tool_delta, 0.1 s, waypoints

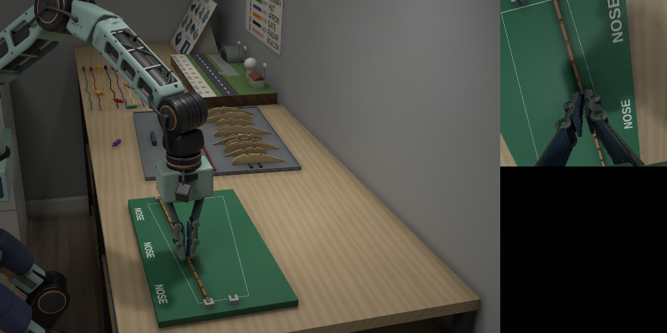R -102 648 1022, 1 100 1, -94 2 -34, 6. Base. Camera 1537, 1 42 91, 100 -3 0

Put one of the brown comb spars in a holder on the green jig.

R500500500500500500506 B500500500
